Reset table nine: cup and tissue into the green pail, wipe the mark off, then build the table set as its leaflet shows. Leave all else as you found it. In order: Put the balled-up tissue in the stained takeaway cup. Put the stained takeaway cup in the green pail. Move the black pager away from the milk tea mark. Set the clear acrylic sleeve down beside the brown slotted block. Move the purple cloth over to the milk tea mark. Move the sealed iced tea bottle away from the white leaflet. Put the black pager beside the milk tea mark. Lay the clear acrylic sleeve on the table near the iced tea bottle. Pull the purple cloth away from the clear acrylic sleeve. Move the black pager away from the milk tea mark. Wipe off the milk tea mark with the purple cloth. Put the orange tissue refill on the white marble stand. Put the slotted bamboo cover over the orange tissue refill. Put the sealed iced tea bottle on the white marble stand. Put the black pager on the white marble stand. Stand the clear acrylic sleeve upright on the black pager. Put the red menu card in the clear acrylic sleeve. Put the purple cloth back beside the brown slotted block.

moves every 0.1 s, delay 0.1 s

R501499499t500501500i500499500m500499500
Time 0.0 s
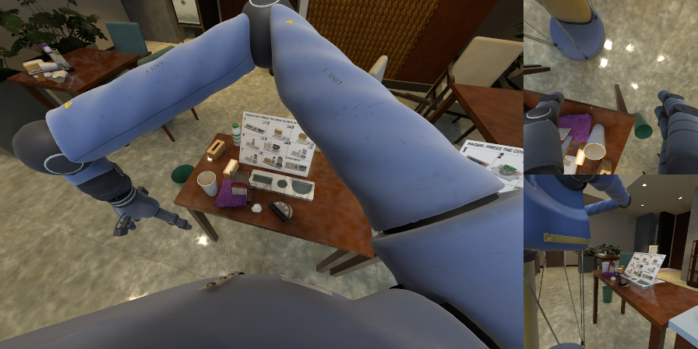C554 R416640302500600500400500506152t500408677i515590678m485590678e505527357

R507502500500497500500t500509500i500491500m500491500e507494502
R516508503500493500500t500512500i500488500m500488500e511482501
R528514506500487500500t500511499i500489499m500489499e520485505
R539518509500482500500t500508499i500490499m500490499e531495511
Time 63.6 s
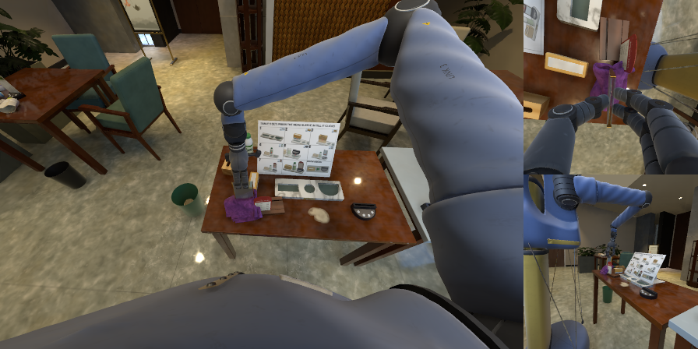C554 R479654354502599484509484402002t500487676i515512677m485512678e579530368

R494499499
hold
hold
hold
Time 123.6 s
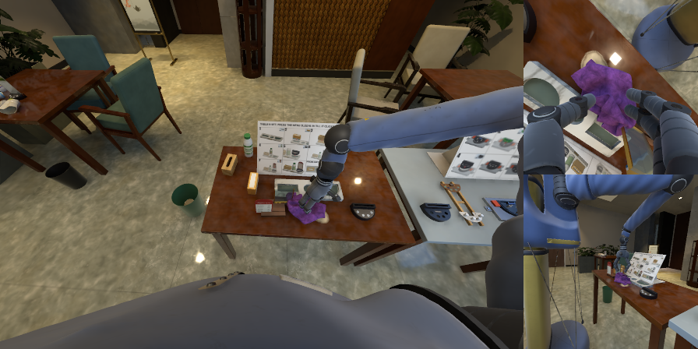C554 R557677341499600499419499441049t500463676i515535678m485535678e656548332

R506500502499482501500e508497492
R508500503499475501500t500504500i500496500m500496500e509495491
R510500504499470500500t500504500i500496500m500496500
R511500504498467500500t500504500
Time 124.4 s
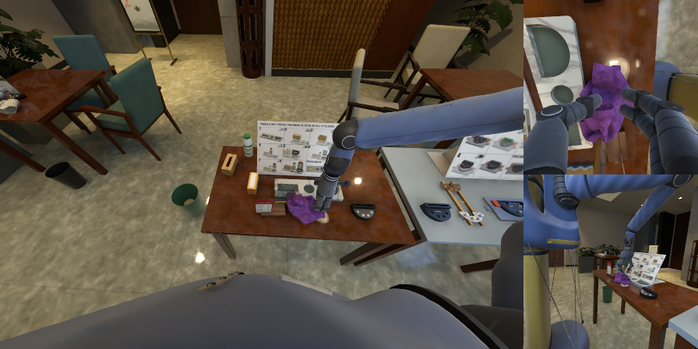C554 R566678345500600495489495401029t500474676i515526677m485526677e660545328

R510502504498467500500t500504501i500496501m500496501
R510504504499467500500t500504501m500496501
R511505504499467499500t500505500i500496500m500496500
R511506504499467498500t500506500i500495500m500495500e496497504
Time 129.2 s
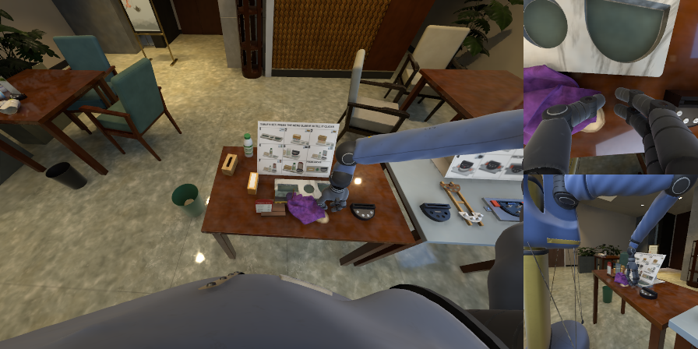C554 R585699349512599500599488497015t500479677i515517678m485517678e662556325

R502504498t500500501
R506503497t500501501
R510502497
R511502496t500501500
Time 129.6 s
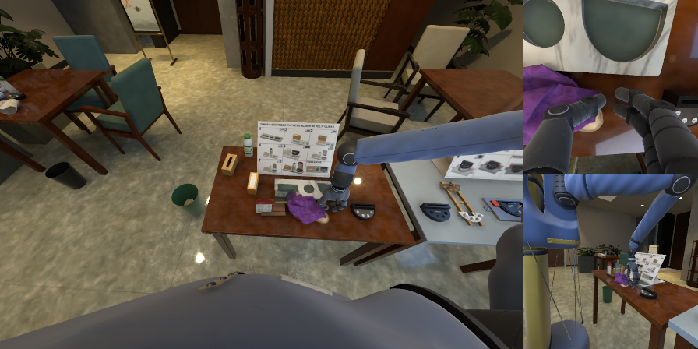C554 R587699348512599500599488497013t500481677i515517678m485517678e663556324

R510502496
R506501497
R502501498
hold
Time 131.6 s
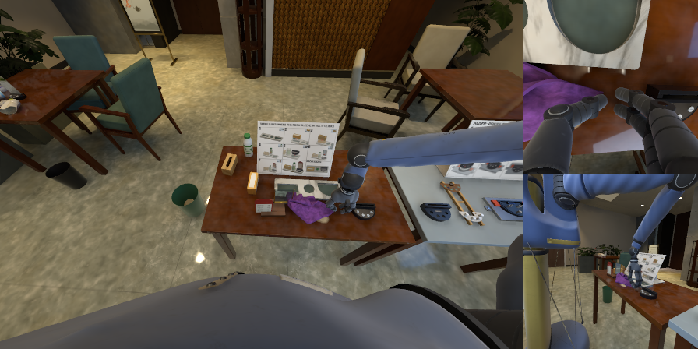C554 R595699346513599500599487497011t500483676i515517678m485517678e670556316

R499500499
R499499499
R499490499
R499479499
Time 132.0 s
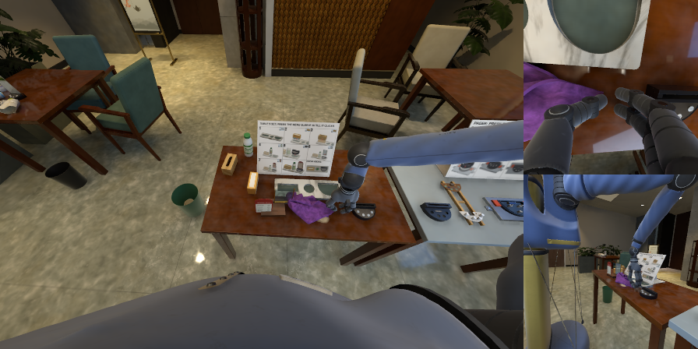C554 R595698346514599500599486497012t500482677i515517678m485517678e670556316

R499476499
R499479499
R499488499
R499495500
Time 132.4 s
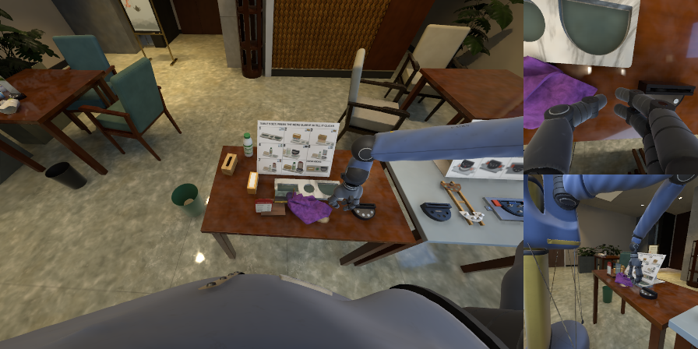C554 R595689346514599500599487497012t500482677i515517678m485517678e671551314

hold
hold
hold
R495488500500504500500t500497500i500503500m500503500
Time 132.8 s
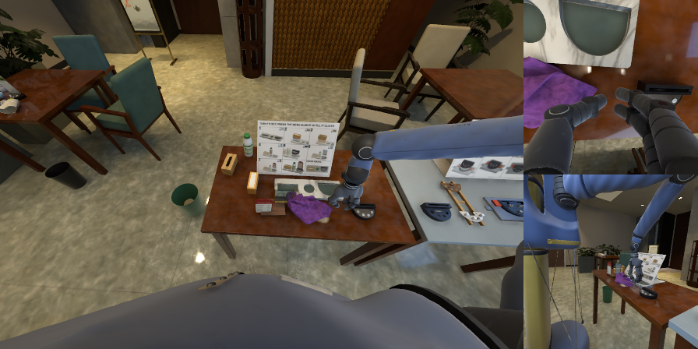C554 R595689346514599500599486497012t500482677i515517678m485517678e671551314

R490477503500509500500t500488500i500512500m500512500
R485466506500514500500t500480500i500520500m500520500
R481460508500517501500t500475500i500524500m500524500e493476508
R476457510500518501500t500480500i500521500m500521500e489474512
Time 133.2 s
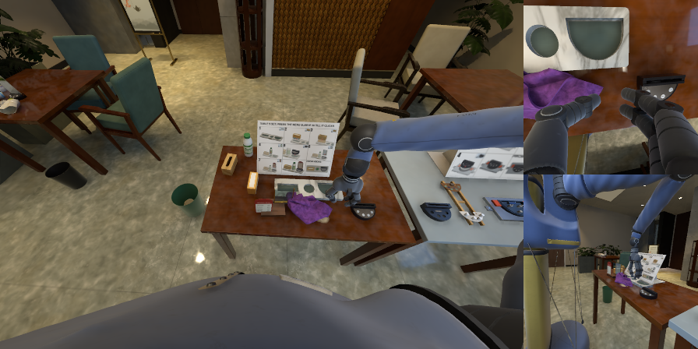C554 R591678348513599498597487481041t500467677i515530678m485530678e670547316

R471458512500520501500t500488499e484477516
R465465514500523501500e476470523
R459470517500524501500e470471528
R455477518500524500500e466480531
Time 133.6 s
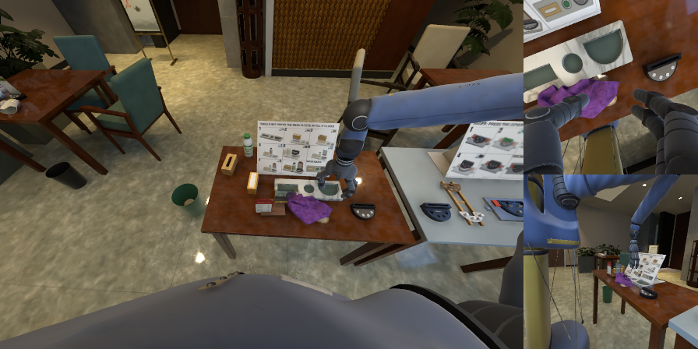C554 R579664352510599496589489455072t500452677i515546678m485546678e662534324

R452483518500524501500e462479531
R452486519501524501500e463481528
R452486519501524501500e467491525
R452488518501523501500e470499523
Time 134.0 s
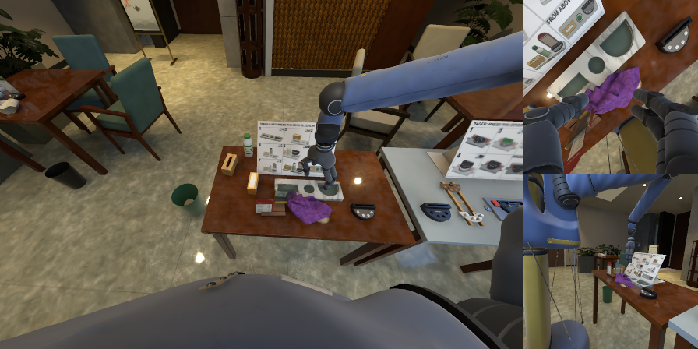C554 R557655361507599493563490423073t500451676i515547678m485547678e646524338

R452488519502523501500e469501522
R452489520502523501500e471503520
R452490520501523502500e469504519
R452492521501523501500
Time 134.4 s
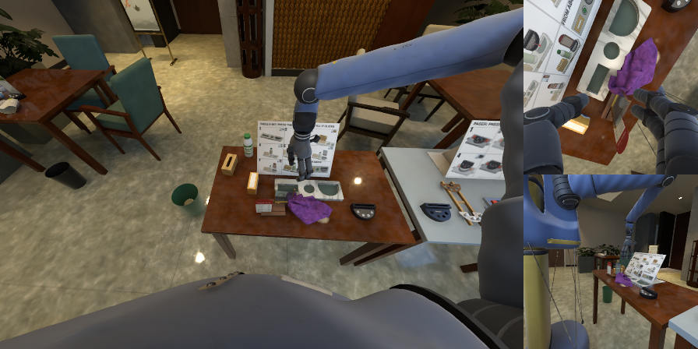C554 R539651369504600493536492407073t500451676i515547678m485547678e630523348

R452492522502524501500e463496518
R452494522502524501500e458489517
R453494523502524500500e460495516
R453496524502525500500e462506516
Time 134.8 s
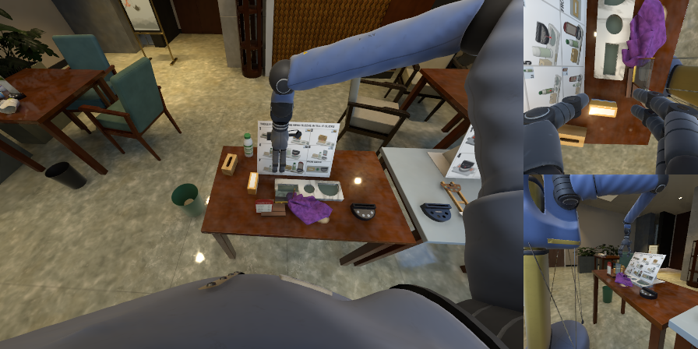C554 R515648380500600493495493400073t500451676i515547678m485547678e613521356

R454498524502525500500e463511515
R454498525503525500500e462512514
R454499525503525500500e460512513
R453500525502525500500e455503511
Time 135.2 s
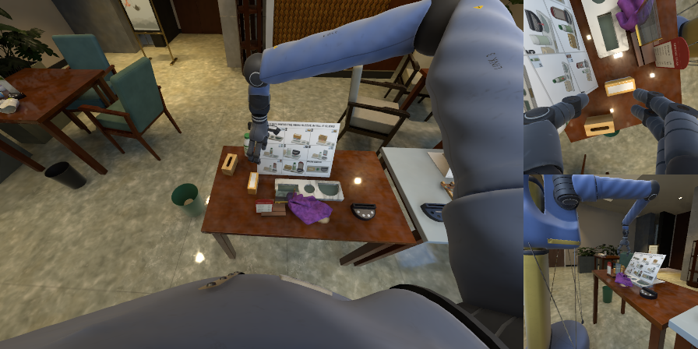C554 R498647390499600495462495408073t500451676i515547678m485547678e595523363

R454500526502525500500e450498509
R457500530503526499500e453505508
R463500534503526499500e458513507
R472502539502519500500e464513505
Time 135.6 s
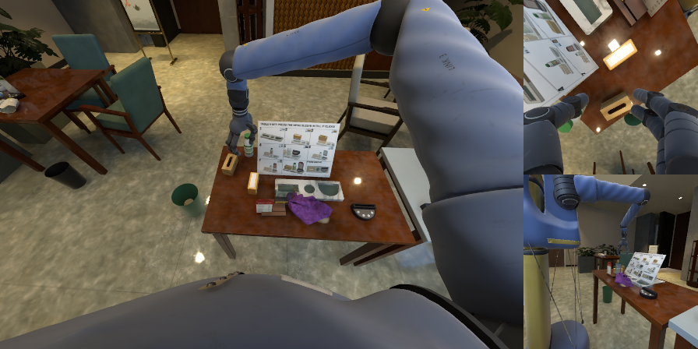C554 R477648404499600498426498433073t500451676i515547678m485547678e574525367

R481503543502512500500
R491503545502508500500
R498504545502506500500
R503504546502505500500
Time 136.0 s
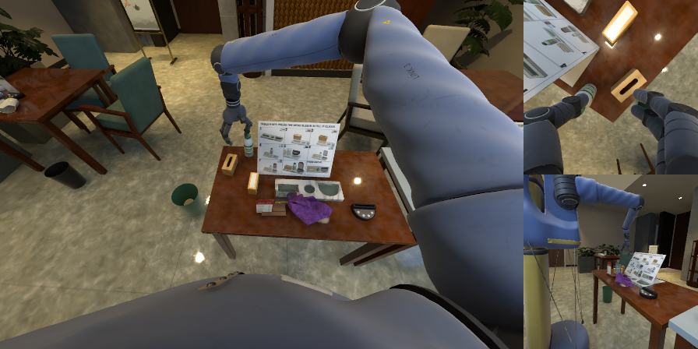C554 R469650423499600499415499448073t500451676i515547678m485547678e560530369

R507505543502504500500
R513508534502503500500e484512501
R519510523
R520509513
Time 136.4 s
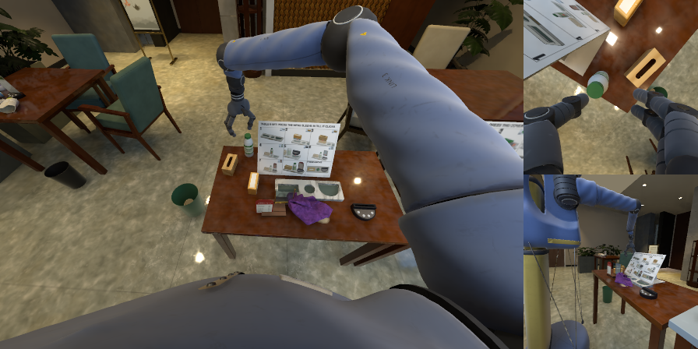C554 R472653439499600499412499453073t500451676i515547678m485547678e551534369

R518508507501500500500
R510505502
hold
hold
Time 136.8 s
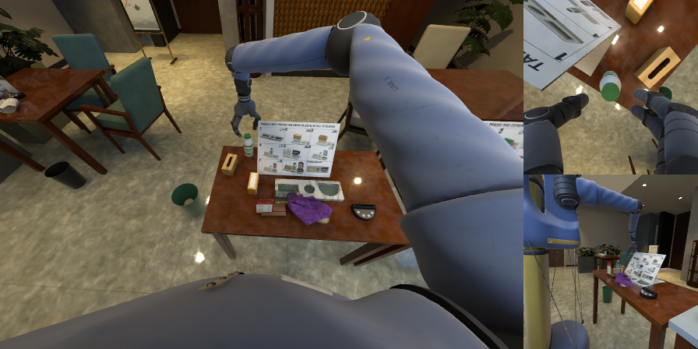C554 R479657443499600500412499453073t500451676i515547678m485547678e554537369

hold
R502507497500500499500
R504515495500500498500
R503522495
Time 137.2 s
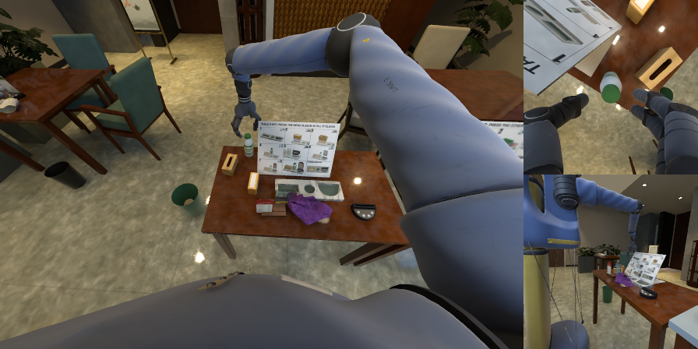C554 R480659443500600500412500453073t500451676i515547678m485547678e555537370

R500526498
R499528499
R499526499
R499521498
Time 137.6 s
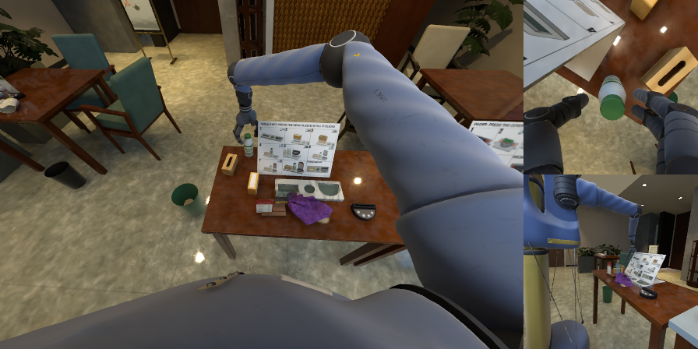C554 R481671442501600499412500453073t500451676i515547678m485547678e553545370

R499516498
R499507499e493506501
hold
hold
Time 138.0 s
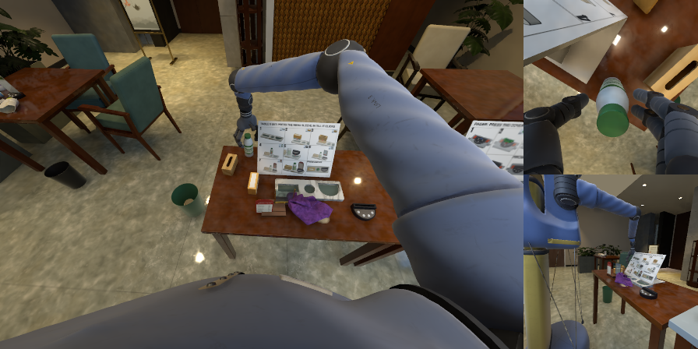C554 R481677442501600500412500453073t500451676i515547678m485547678e552549370

hold
Rt500504500i500496500m500496500
Rt500505500i500495500m500495500
Rt500505500i500495500m500495500
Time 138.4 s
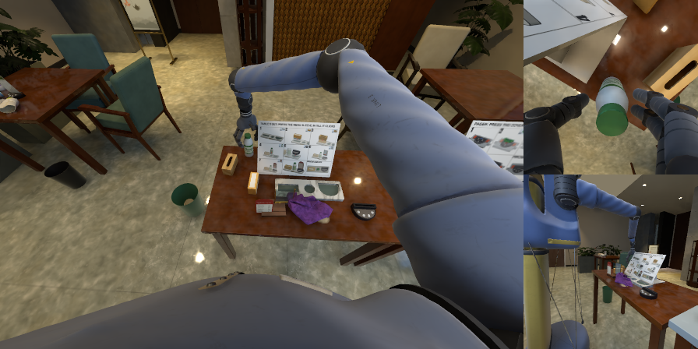C554 R480676442501600500412500453070t500453676i515546678m485546678e552548370

Rt500505500i500495500m500495500
Rt500505500i500495500m500495500
Rt500505500i500495500m500495500
Rt500505500i500494500m500494500
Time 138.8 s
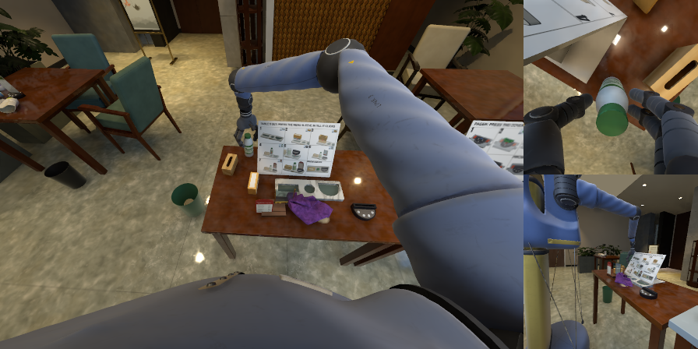C554 R480676442500600500412500453058t500459676i515540678m485540678e552548370

Rt500505500i500494500m500494500
Rt500505500i500494500m500494500
Rt500505500i500494500m500500499
Rt500504499i500497499m500496499
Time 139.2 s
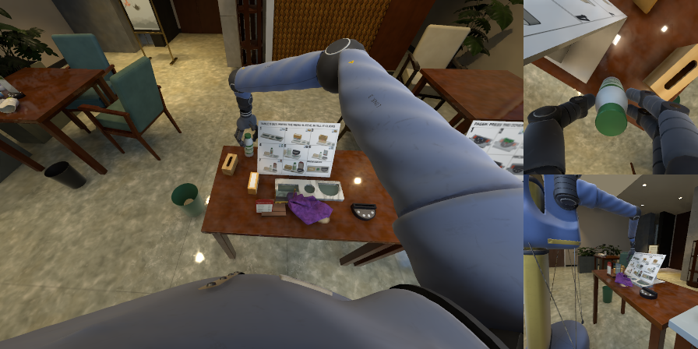C554 R480676442500600500412500453049t500463677i515534679m485536679e552548370

Rt500512497i500490497m500489497
Rt500521494i500483495m500481496
Rt500523493i500481495m500480495
Rt500524492i500481495m500480495
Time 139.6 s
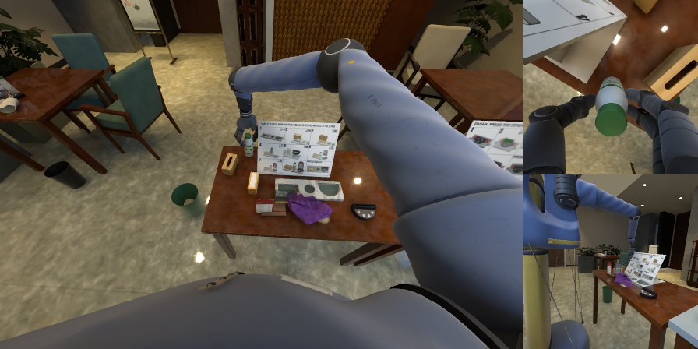C554 R480676442500600500412500453046t500465676i515533678m485534678e552548370

R499497499
R496488499
R491477497
R485469491
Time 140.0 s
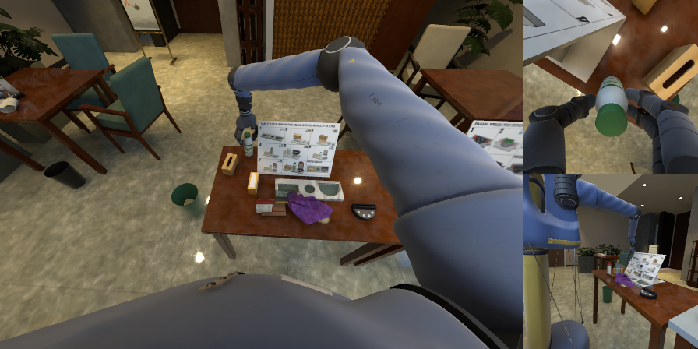C554 R479674442501600500412500453045t500465676i515532678m485534678e552548370

R481465484
R479464478
R479464473
R485468465e507478498
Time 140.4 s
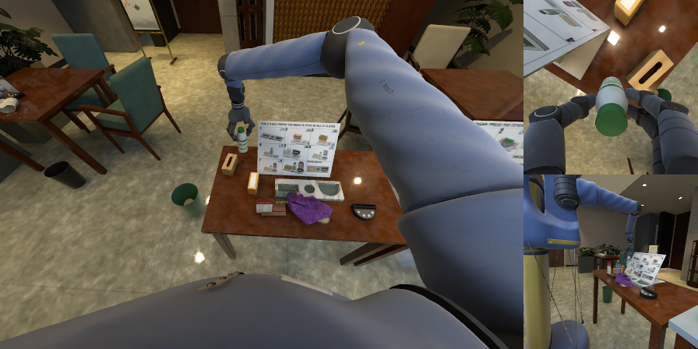C554 R472659434501600500412501453045t500465676i515532678m485534678e552539369

R491471459
R498474454e518475497
R502477450499499500500e519470495
R508479450e523475495
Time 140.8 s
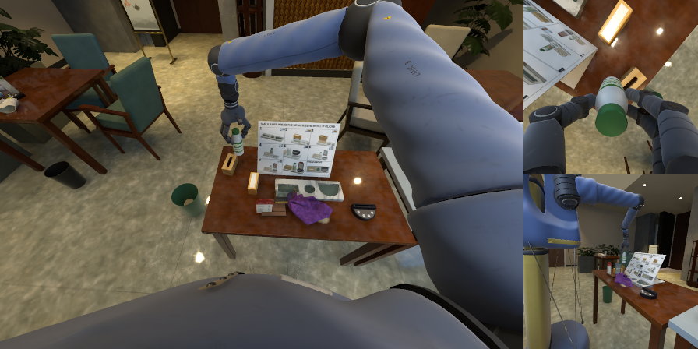C554 R469648416501600501412501453045t500465676i515532678m485534678e559528368

R513480452499499500500e529482495
R524481458498497500500
R535483464498496500500
R543486472498495500500
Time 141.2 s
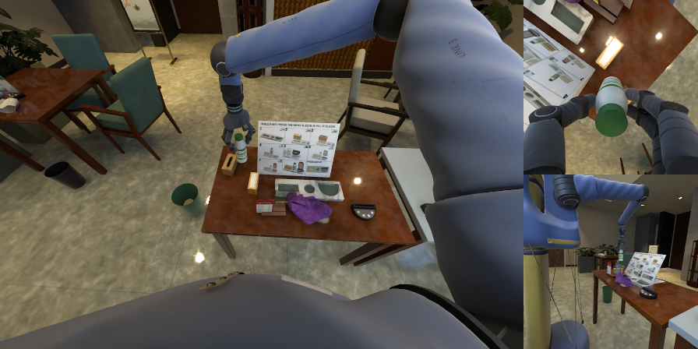C554 R477640397501600501413501450045t500465676i515532678m485534678e572517366

R548488479499495500500e547490489
R550489483499495500500e548488486
R550490483498495499500
R550491483498495499500
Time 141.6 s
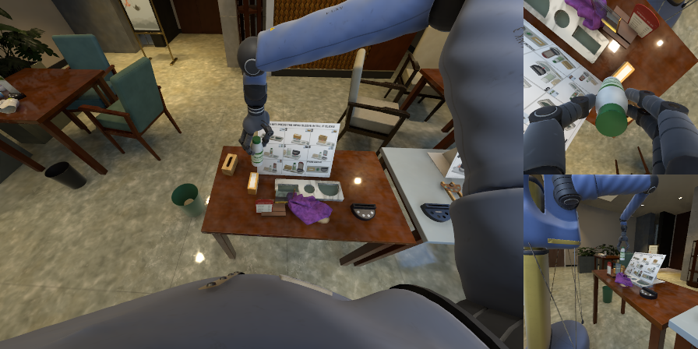C554 R498635388500600501418501443045t500465676i515532678m485534678e593512361

R550492482499495500500
R550494481499495500500e548496479
R550497480499495499500e544495478
R549499479500495499500e545499476
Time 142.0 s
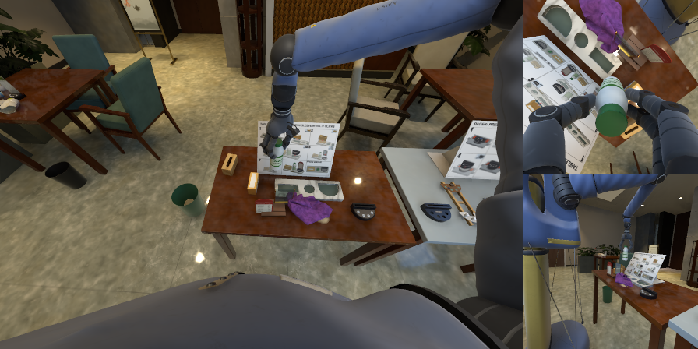C554 R520633381500600501422500437045t500465676i515532678m485534678e615509352

R548502478500495499500e546503475
R548505478499495499500e545505474
R546506477499495500500e544507472
R546508476499495500500e543509470
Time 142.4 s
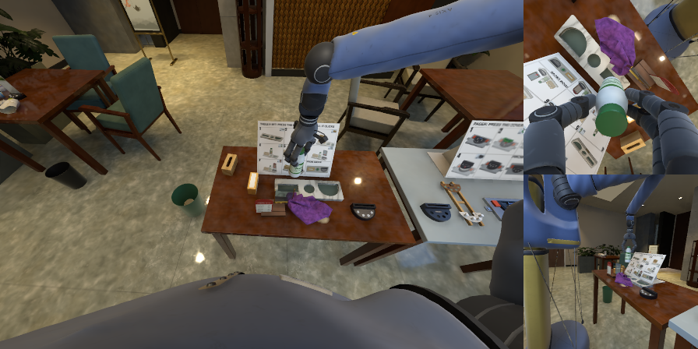C554 R542635372500600501427501431045t500465676i515532678m485534678e634509341

R546510475499496499500e542510469
R545511475500496499500e540513468
R544510475500495499500e541513465
R544512476500495499500e540513463
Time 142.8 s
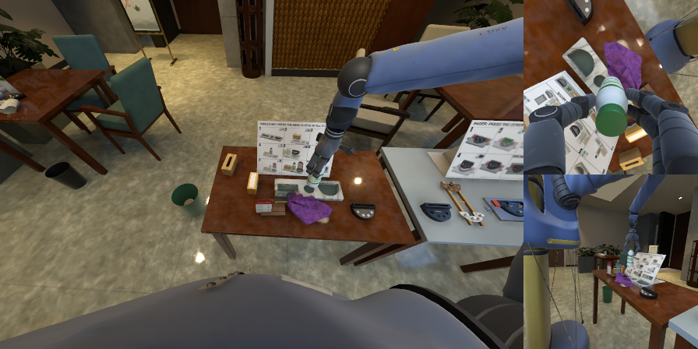C554 R562640362500600501432501426045t500465676i515532678m485534678e653513328

R541514476499496500500e537518463
R533518480499496500500e531526470
R524522485500497499500
R514526490
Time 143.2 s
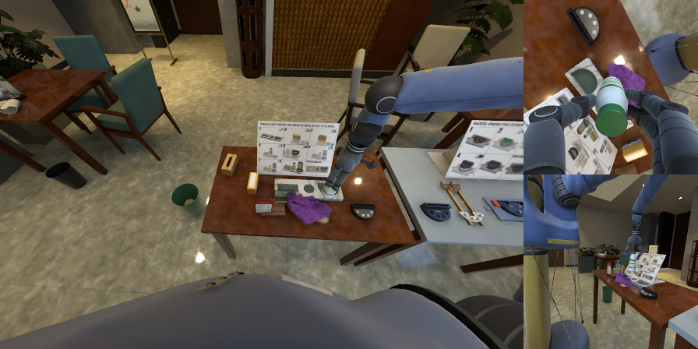C554 R579649353500600500438500422045t500465676i515532678m485534678e668521313

R508528492500499499500
R505529493
R503528494500499500500e505518498
R502524494e504515498
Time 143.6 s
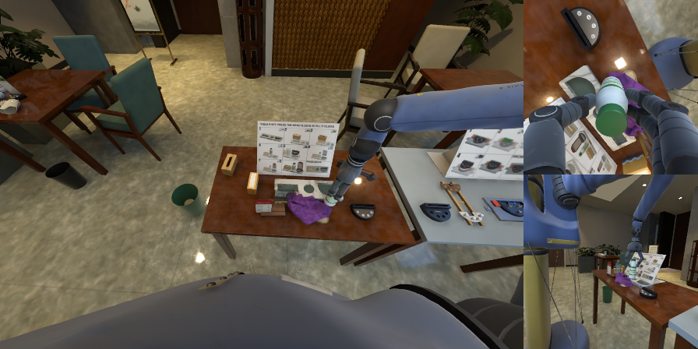C554 R583662350501600500439500421045t500465676i515532678m485534678e672530311

R501518495e502513499
R500509497e504507497
R499501499501500500500
hold
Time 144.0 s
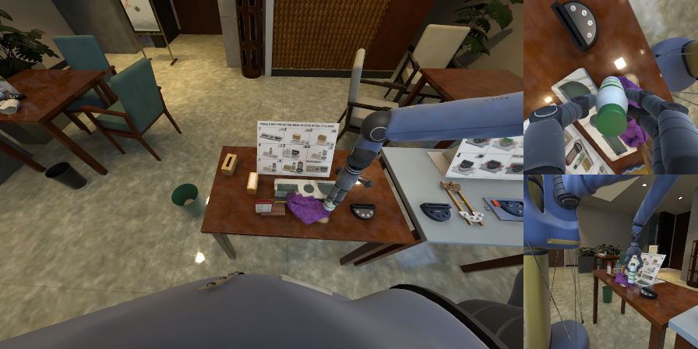C554 R584669349500600500439500421045t500465676i515532678m485534678e672535312

hold
R499502499
R499506499
R498508499
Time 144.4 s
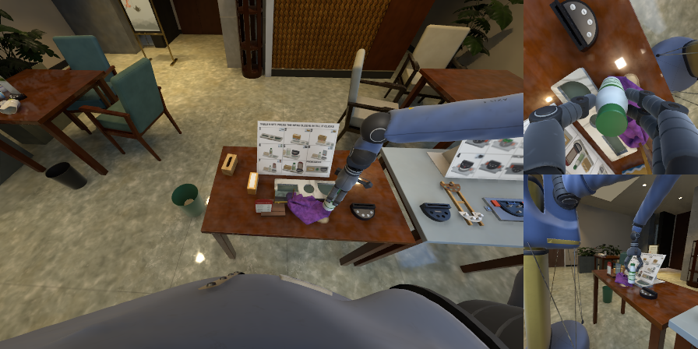C554 R584671349501600500439501421045t500465676i515532678m485534678e672536312

R498507499
R498507498
R498507498501500501500e505514494
R498504498
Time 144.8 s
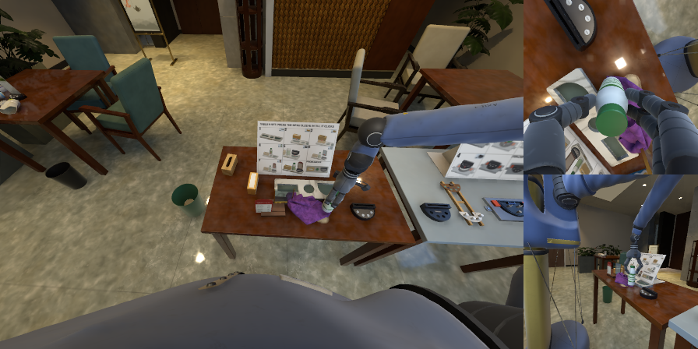C554 R583675348500600500439501421045t500465676i515532678m485534678e671539313

hold
hold
hold
R499502499t500518495i500486497m500485497
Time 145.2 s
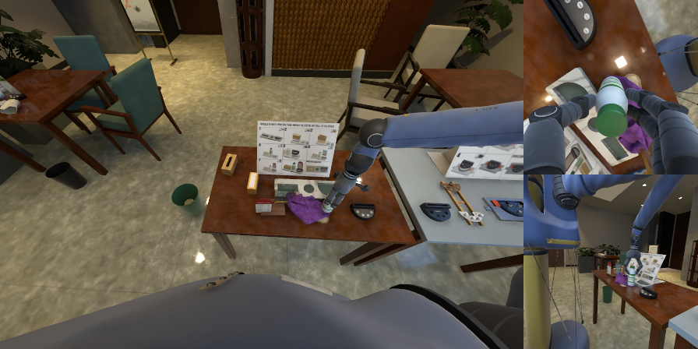C554 R583675349500600501439501421045t500466676i515532678m485534678e672541312

Rt500506499i500495499m500495499
R499501498t500499500i500501500m500501500
Rt500498500i500502500m500502500
Rt500498500i500504500m500504500
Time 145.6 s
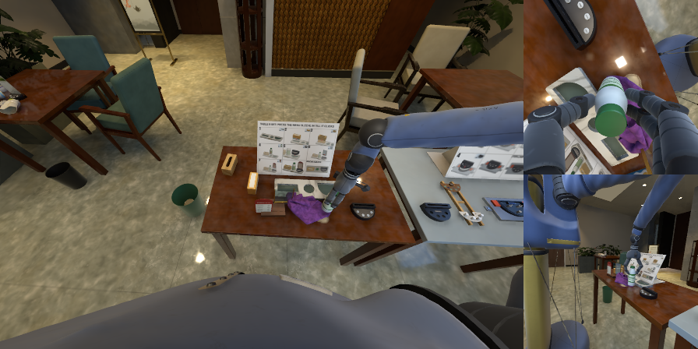C554 R584675349500600501439501421048t500463676i515533678m485535678e673541312

Rt500497500i500504500m500505500
Rt500488500i500513500m500511500
Rt500485500i500513500m500511500
Rt500486500i500510500m500508500
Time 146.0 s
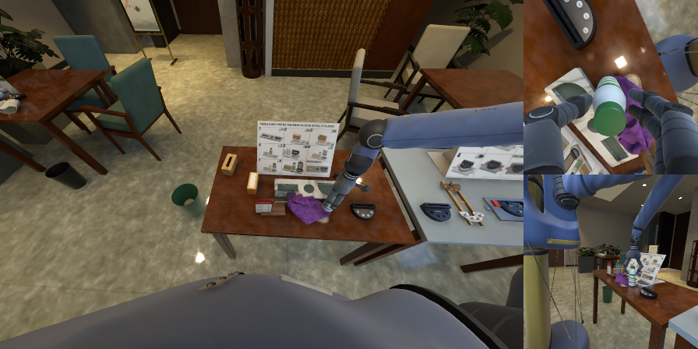C554 R583676348500600501439501421059t500458676i515539678m485541678e672541312

Rt500491500
Rt500496500
Rt500503500
Rt500506500
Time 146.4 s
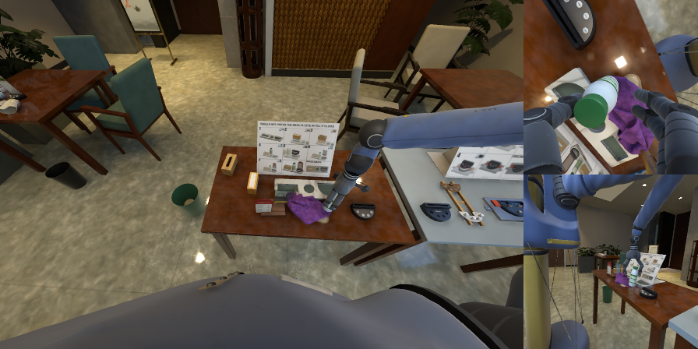C554 R583676348500600501439501421082t500444677i515548678m485548678e673541312

Rt500506500
Rt500505500
hold
Rt500503500
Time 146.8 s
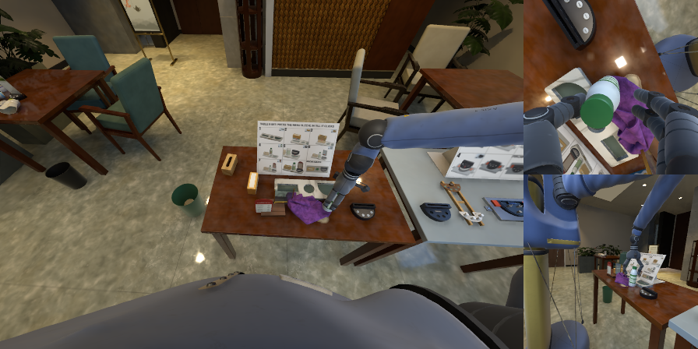C554 R583676348500600501439501421076t500449677i515548678m485548678e673541312

hold
hold
R501498500t500501500
R505497502
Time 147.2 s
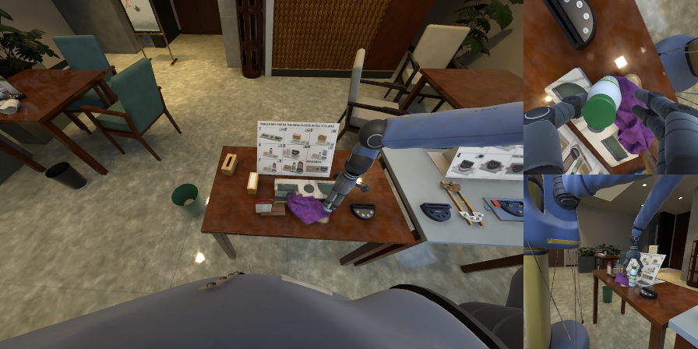C554 R584676348500600501439501421075t500451677i515548678m485548678e673541312

R507496503t500499500
R507496502
R504497501
Rt500499500
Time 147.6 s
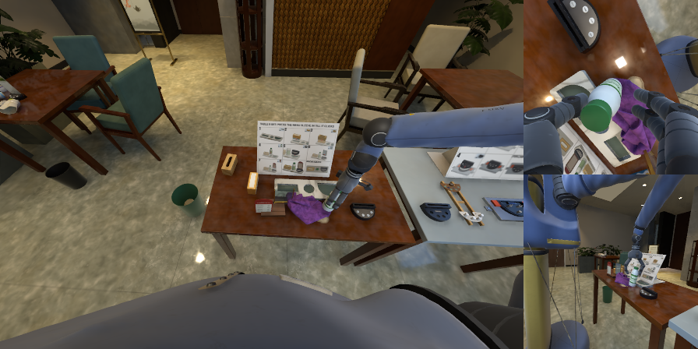C554 R587675350500600501439501421075t500450677i515548678m485548678e674541309

hold
hold
R497500499
R495500499
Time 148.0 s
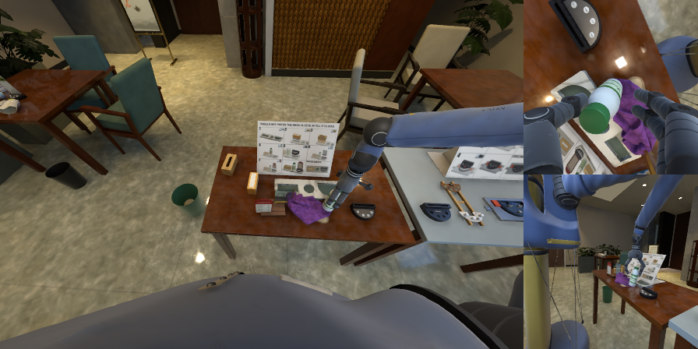C554 R587675350500600501439501421076t500450677i515548678m485548678e674541309

R493500498
R493500498
hold
Rt500501500
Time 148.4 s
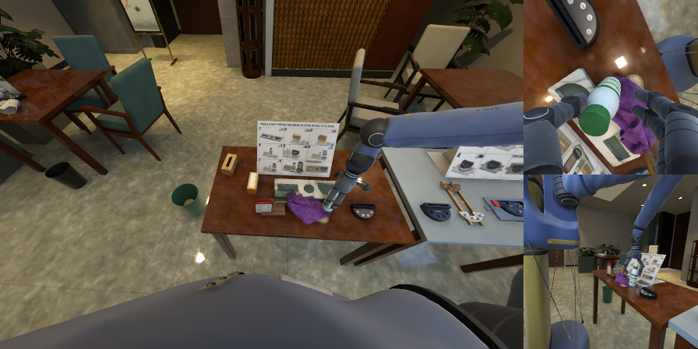C554 R585675349500600501439501421077t500449677i515548678m485548678e673541311

hold
hold
R498499499t500501500i500495500m500495500
Rt500501500
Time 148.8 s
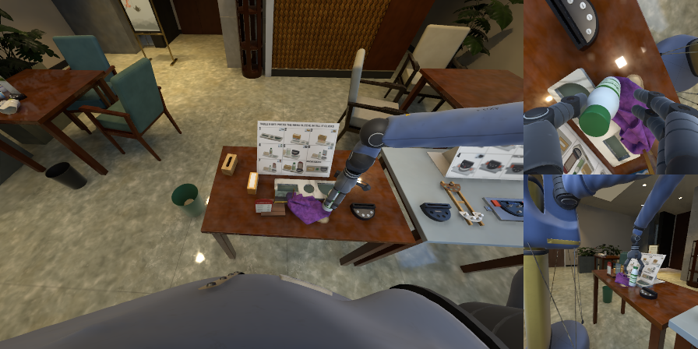C554 R585675349500600501439501421077t500449677i515548678m485548678e673541311

Rt500501500i500495500m500495500
R499499499t500501500i500495500m500495500
Rt500501500i500495500m500495500
Rt500501500i500495500m500495500
